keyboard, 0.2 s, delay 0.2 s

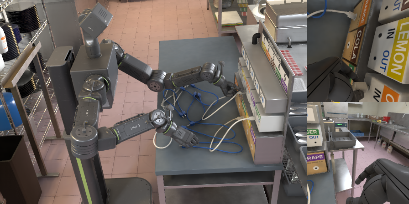R 77 966 1148, 38 82 44, 76 0 -65, 18, tips 12 18 105, 13 60 105, 6 37 62, -8 34 55, -18 33 50. L 354 982 1517, 89 17 -41, -1 -91 -41, 2, tips 8 -31 103, 13 -53 105, 6 -37 53, -9 -36 48, -19 -35 43. Base. Camera 1178, -5 55 83, 100 9 0

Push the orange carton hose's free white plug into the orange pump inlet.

R> x1 L> x2
